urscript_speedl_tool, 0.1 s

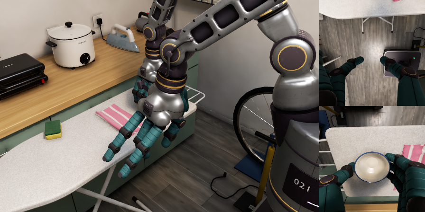R -33 781 1204, -1 100 0, -72 0 -70, 109, tips 0 -70 232, 37 59 235, 0 67 235, -37 60 235. L -23 643 722, -18 98 4, 72 10 69, 59, tips 0 45 232, 37 -164 206, 0 -42 235, -37 -165 206. Camera 1709, -1 56 83, 100 2 0

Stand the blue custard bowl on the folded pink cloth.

speedl(in_tool([-0.002, 0.001, -0.113, 0.00, 0.00, 0.00]), a=5) # right
rq_move(136) # right
set_thumb([0.000, 0.000, 0.000]) # right
set_index([0.000, 0.000, 0.000]) # right
set_middle([0.000, 0.000, 0.000]) # right
set_ring([0.000, 0.000, 0.000]) # right
speedl(in_tool([0.000, 0.000, 0.000, 0.00, 0.00, 0.00]), a=5) # left
rq_move(180) # left
set_thumb([0.000, 0.000, 0.000]) # left
set_index([0.000, 0.000, 0.000]) # left
set_middle([0.000, 0.000, 0.000]) # left
set_ring([0.000, 0.000, 0.000]) # left
